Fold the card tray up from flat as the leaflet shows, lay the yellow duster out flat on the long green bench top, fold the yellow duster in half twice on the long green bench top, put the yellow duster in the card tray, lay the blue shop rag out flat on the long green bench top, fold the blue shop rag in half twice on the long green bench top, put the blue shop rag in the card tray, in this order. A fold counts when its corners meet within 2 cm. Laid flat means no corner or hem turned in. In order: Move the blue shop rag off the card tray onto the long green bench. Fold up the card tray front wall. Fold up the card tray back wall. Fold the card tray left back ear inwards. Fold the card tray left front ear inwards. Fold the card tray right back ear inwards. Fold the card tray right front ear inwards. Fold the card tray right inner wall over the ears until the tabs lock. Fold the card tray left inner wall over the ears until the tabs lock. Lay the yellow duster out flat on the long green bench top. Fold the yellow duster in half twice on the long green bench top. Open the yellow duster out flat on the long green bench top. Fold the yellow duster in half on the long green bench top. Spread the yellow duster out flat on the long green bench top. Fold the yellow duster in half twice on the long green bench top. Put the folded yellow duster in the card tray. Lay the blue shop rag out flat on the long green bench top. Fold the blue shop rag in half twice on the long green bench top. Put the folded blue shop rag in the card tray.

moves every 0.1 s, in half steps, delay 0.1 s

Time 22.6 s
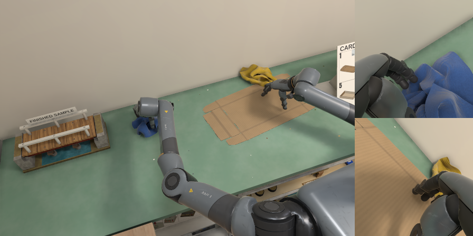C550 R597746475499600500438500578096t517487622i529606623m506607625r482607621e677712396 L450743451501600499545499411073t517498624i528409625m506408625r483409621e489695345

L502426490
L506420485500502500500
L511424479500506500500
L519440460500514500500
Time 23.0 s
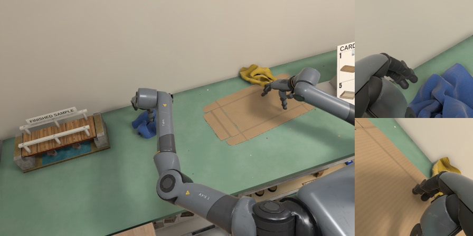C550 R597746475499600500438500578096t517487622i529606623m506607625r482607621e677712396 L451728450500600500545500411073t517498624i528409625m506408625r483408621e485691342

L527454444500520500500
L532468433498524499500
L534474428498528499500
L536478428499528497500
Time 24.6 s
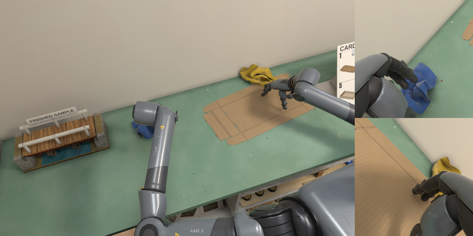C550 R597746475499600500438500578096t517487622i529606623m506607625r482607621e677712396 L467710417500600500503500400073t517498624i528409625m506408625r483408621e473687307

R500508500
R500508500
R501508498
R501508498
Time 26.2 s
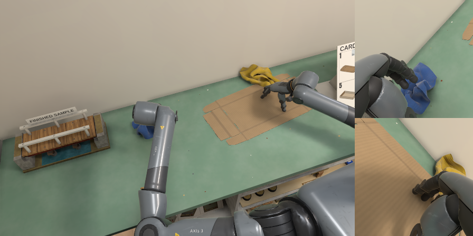C550 R597750475499600500438500578096t517487622i529606623m506607624r482607621e677713395 L467710416500600500503500400073t517498624i528409625m506408625r483408621e473687307

hold
R500502500
R500506500
R501508498
R501510498
R500510500
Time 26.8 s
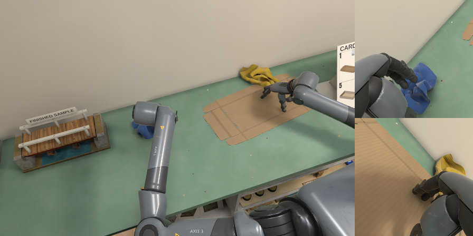C550 R597750475499600501438499578096t517487622i529606623m506608624r482607621e677713394 L467710416500600500503500400073t517498624i528409625m506408625r483408621e473687307

R500510500498500499500
hold
Rm500500501
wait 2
R501510498
R501512492
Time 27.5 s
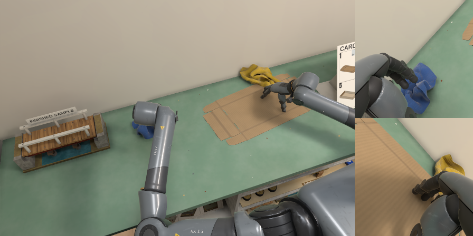C550 R597750475498600502438498579096t517487622i529606623m506607624r482607621e677714394 L467710416500600500503500400073t517498624i528409625m506408625r483408621e473687307

R502512484m500499501
R503512473496502498500
R504512465m500496501
R503512460
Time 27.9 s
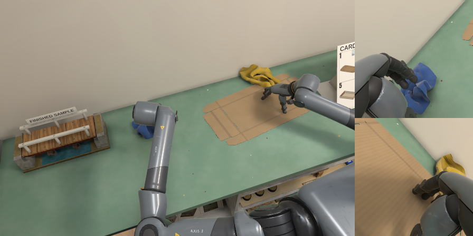C550 R597750472498600502439498579096t516487622i529606623m506611624r482607621e679715392 L467710416500600500503500400073t517498624i528409625m506408625r483408621e473687307

R505514461m500494501
R505514463t501499500m500494501
R505514463m500493502
R503514462t502499500m500493502
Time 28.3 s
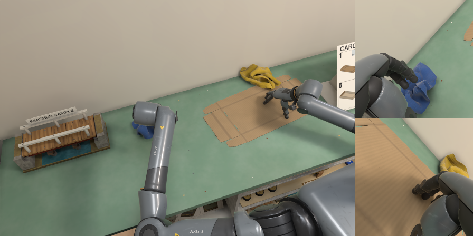C550 R597750465498600502439497579096t516487622i529606623m506610624r482607621e682716388 L467710416500600500503500400073t517498624i528409625m506408625r483408621e473687307

R501514461496502498500m500493502
R496514462m500492502
R492514462
R486514466m500493501
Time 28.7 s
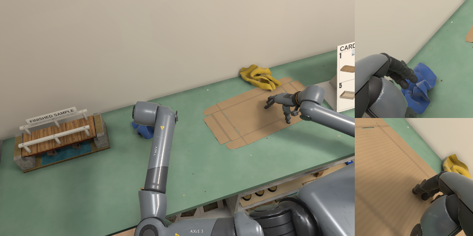C550 R597750457498600502440497580096t517487622i529606623m506608624r482607621e684717384 L467710416500600500503500400073t517498624i528409625m506408625r483408621e473687307

R481514468494500498500t502500500m500493501
R475514472
R471514475
R470514479494502498500
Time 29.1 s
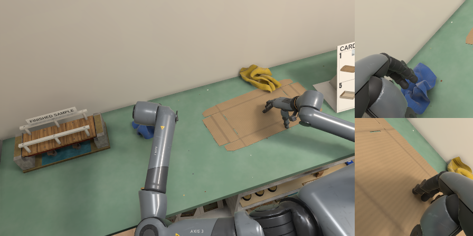C550 R594750451498600503440497580096t517486621i529606623m506606624r482607621e683719383 L467710416500600500503500400073t517498624i528409625m506408625r483408621e473687307

R470514479
R468514478t501501501m500497502
R468514478
R468512478t500502501m500498502
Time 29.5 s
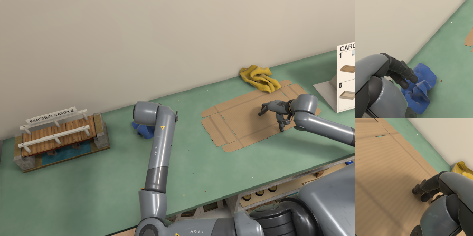C550 R588750447499600503441497581096t518486621i529606623m506605624r482607621e679722384 L467710416500600500503500400073t517498624i528409625m506408625r483408621e473687307

R467514480494500498500m500498501
R467514480m500498501
R469514481494500498500t500501500
R469512481m500498501
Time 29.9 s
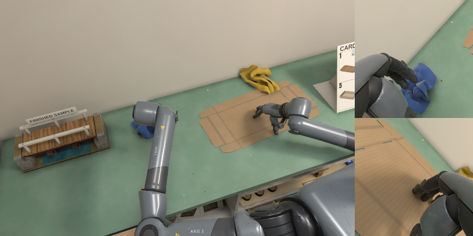C550 R581750444499600503442497581096t517487622i529606623m506606625r482607621e675724385 L467710416500600500503500400073t517498624i528409625m506408625r483408621e473687307

R468512478494500500500
R467512480
R469512481496500498500
R469512481
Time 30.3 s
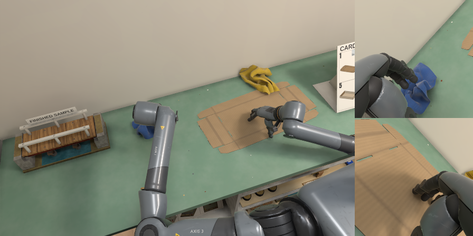C550 R575750440498600502443497582096t517487622i529606623m506607625r482607621e670725385 L467710416500600500503500400073t517498624i528409625m506408625r483408621e473687307

R469512481494500498500
R471512481494500498500
R475512483
R478512484t500499500
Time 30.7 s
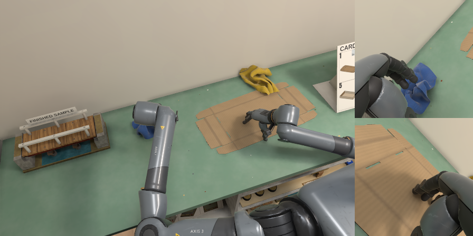C550 R569750436498600503444497583096t517488622i529606623m506607625r482607621e665727386 L467710416500600500503500400073t517498624i528409625m506408625r483408621e473687307

R485512489m500496501
R492512494
R495512496
Rt500501500
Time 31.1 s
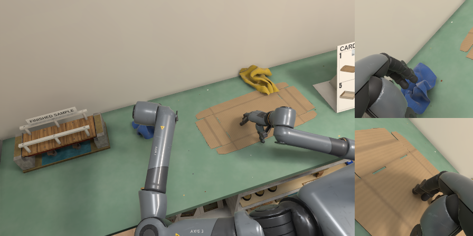C550 R566750435498600503444497583096t517486622i529606623m506607624r482607621e662728386 L467710416500600500503500400073t517498624i528409625m506408625r483408621e473687307

hold
hold
Lt499502500i500497500m500507499r500502500
Lt500507499i501492500m500523490r502520496
Rm500496501 Lt500512499i501488500m500542470r503540480
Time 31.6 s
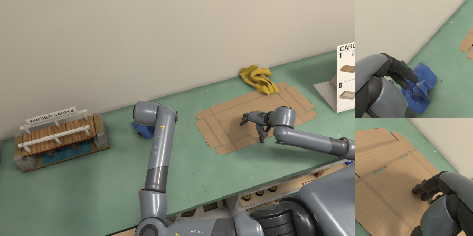C550 R566750435498600503444497583096t517487622i529606623m506607624r482607621e662728386 L467710416500600500503500400073t517498624i528409625m506410624r483409621e473687307

Lt500513498i501489499m500539456r503546457
Lm500523466r502531454
hold
Lm500502493r500502488
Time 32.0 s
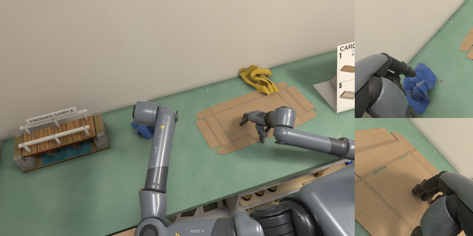C550 R566750435498600503444497583096t517487622i529606623m506607624r482607621e662728386 L467710416500600500503500400070t517512622i529395624m506455583r487458582e473687307

Lm500501495r500500494
Lm500500496
Rm500496502
hold
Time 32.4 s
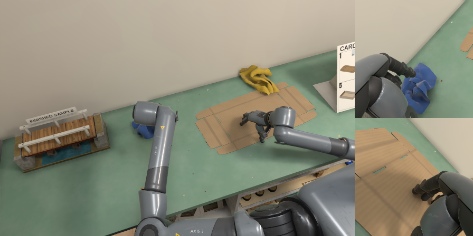C550 R566750435498600503444497583096t517487622i529606623m506607624r482607621e662728386 L467710416500600500503500400070t517513622i529396624m506456576r487460568e473687307

hold
R507498505493498497500t500511502i500497501m500494500r500496500 L516506498500498500500t500496501i499504501
R516484518491498496500t500512502i500496501r500495500 L536514496500496500500t500491502i499510501
R532472537493498497500m500496499r500495500 L559520494500494500500t500489501i499511500
R545466547494498498500t499507501i499494501m500495500r500495500 L575522492500494500500t500488500i499509499
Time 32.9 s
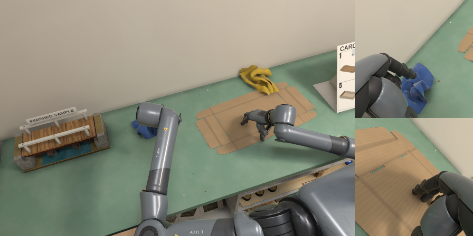C550 R567749436500600500443500582091t517495623i529603624m506602625r482603621e663727387 L470712416500600500505500400064t517509623i528401626m506456575r487460567e473688306

R554476553t499505500i499494500m500495500r500495500 L580524490500492500500t500489496i499508494
R556488558498500499500t500505500m500494500r500495500 L578526489500492500500t500487488i499511487
R555494560i500496500m500495500r500495500 L576528490500492500500t500487488i499510490
R553494561t500505500i500496500m500495500r500495500 L576526490500492500500t501490499i500507500m500500498r500500499
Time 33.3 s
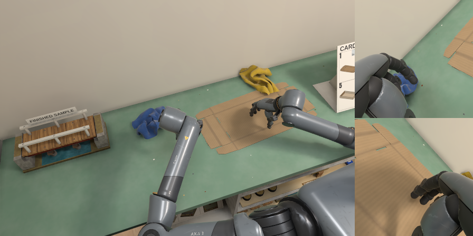C550 R578744447500600497442502582077t517503624i528596625m506597624r483597621e668723390 L487717414500600500511500401040t517493620i527416620m506456575r487460567e474692304

R553496561t500505500i500495500m500495500r500495500 L576526488500492500500t500501499i500499498m500500499r500500499
R553496559t500505500m500495500r500495500 L576524488500492500500t500499496i500501496r500500499
R549496553t500504500i500496500m500495500r500495500 L571522491498494499500t500491496i499510495m500500499r500500499
R543496548t500503500i500495500m500495500r500495500 L563520494498494499500t500502498i500499498m500500501r500500501
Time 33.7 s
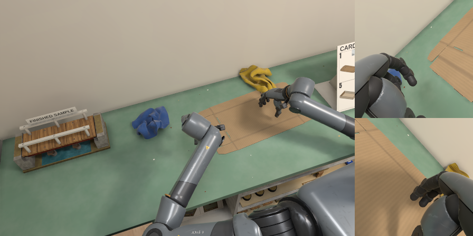C550 R589743460501600497442503582066t517508624i528591625m506591624r483591621e673719391 L503722412500600500517500401031t517486614i527421614m506456574r487460566e477697305

R532496537t500503500i500495500m500495500r500495500 L550516495t500501500i500500499r500500501
R524498525t500503500i500495500m500495500r500495500 L535512495500498500500t501493498i500506497m500500498r500500499
R512498514t500503500i500495500m500495500r500495500 L519506497t500500498i500498500m500500501r500500501
R505498504t500503500i500495500m500495500r500495500 Lt501493499i500506498m500500498r500500498
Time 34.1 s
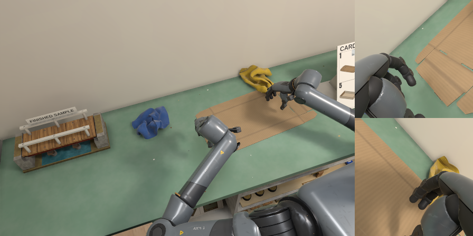C550 R597743468501600497443503582057t517512624i527586625m506585624r484585621e676716392 L514726410500600500520500402027t517483611i527425611m506456574r487460566e479701309

Rt500503500i500495500m500495500r500495500 Lt500506497i501494498m500500502r500500501
Rt500503500i500495500m500495500r500495500 Lm500500501
Rt500503500i500495500m500495500r500495500
Rt500503500i500495500m500495500r500495500 Li500498500
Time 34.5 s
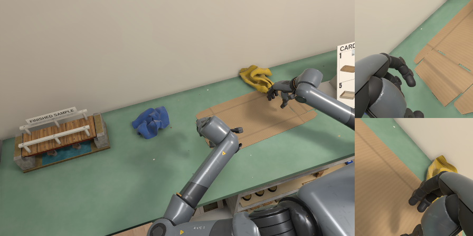C550 R598742469501600497443503582048t517515624i527580625m506579625r485579621e676716392 L515726410500600500520500402026t518483608i527424609m506456575r487460566e479702309

Rt500504500i500495500m500495500r500495500
Rt500504500i500495500m500495500r500495500
Rt500504500i500495500m500495500r500495500
Rt500504500i500495500m500495500r500495500
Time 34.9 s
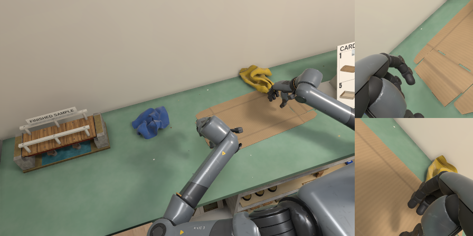C550 R597742469501600497443503582038t517519624i526574625m506573625r485573621e676716392 L515726410500600500520500402029t518485608i527422609m506456575r487460567e479702309

Rt500504500i500495500m500495500r500495500
Rt500505500i500495500m500495500r500495500
Rt500505500i500495500m500495500r500495500
Rt499505500i499495500m500495500r500495500
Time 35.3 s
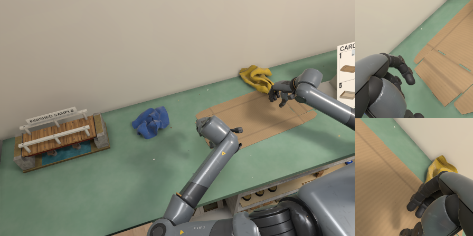C550 R597742469501600497443503582027t517523624i525568625m506567625r486567621e676716392 L515726410500600500520500402029t518485608i527422609m506456575r487460567e479702309

Rt499505500i499495500m500495500r500495500
Rt500505500i499495500m500495500r500495500
Rt500505500i499494500m500495500r500495500
Rt500505500i499494500m500495500r500495500
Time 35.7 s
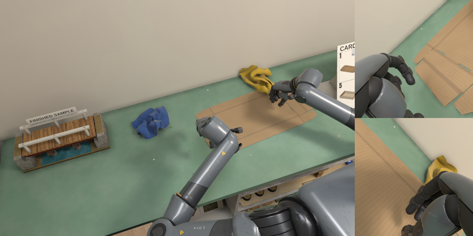C550 R597742469501600497443503582015t517529624i525561625m506561625r486561621e676716392 L515726410500600500520500402029t518485608i527422609m506456575r487460567e479702309

Rt500505500i499494500m500495500r500495500 L504502502500498500500
R499502497t500506500i499494500m500495500r500495500 L518508503502496501500
R499502493t500506500i500495500m500495500r500495500 L536514508502496501500
R500504489502500501500t500506500 L555518514504494502500
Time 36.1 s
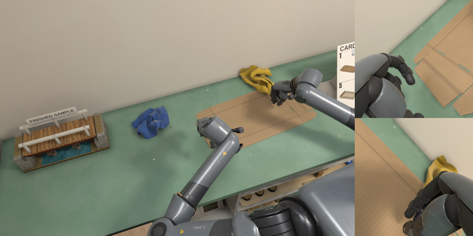C550 R597742469501600497443503582003t517535624i524555625m506555625r487555621e676716392 L517727411500600500522500402029t518485608i527422609m506456575r487460567e479703310

R500506489t500503499i500498499m500499499 L567522517506490502500
R500508489502500501500t501511496i499493497m500496498 L572526519506490502500
R500508489t503522491i499487494m500494497 L575530518504490500500
R499510491502500501500t506535481i498479489m500489495 L575530518504492500500
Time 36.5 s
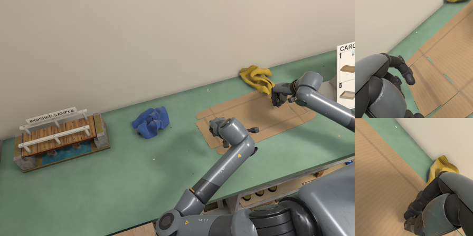C550 R597744466500600499443501582000t517540623i524551625m506551624r487552621e677717390 L530731414499600503528503404029t518485608i527422609m506456575r487460567e485709319

R499512493t506535480i498478489m500490495 L572530515504492502500e539524547
R500512496i498478488 L569532516506490502500
R500510496m500490494 L565538516506492502500
R499512497 L548546514504494502500
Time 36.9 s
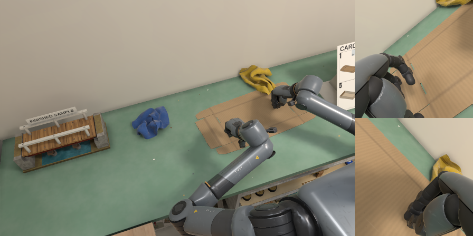C550 R597746465500600499443500582000t515545622i524551625m506550624r487552621e678718389 L545738418497600506534507406029t518485608i527422609m506456575r487460567e494716329

R499512497t507531482i498479489 L529552508
R500508500t507532481 L512546503501498498500
R500504500 L503534499
L501516498
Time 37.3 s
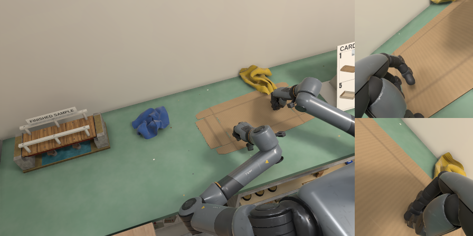C550 R597748465500600499443500582000t515545622i524551624m506550624r487552621e678719388 L553748420497600507537508408029t518485608i527422609m506456575r487460567e500720331

L500504500e495496502
hold
R500500500
hold
